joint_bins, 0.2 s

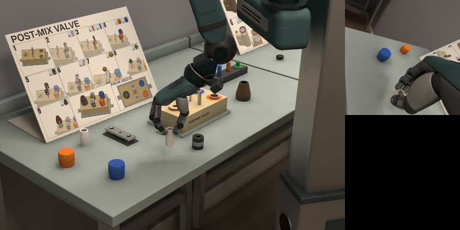R joints -74 68 132 -57 0, 141 347 90, 0 0 -100, 27 96 0, 13, tips 16 33 124, 21 59 124, 4 62 125. Torso joints 928. Base. Camera -1076 645 731, 87 -22 -43, -24 -97 1

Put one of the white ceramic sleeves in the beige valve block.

146 119 128 138 128 0 128 128 128 128 128 128 128 128 128 128 128 128 128
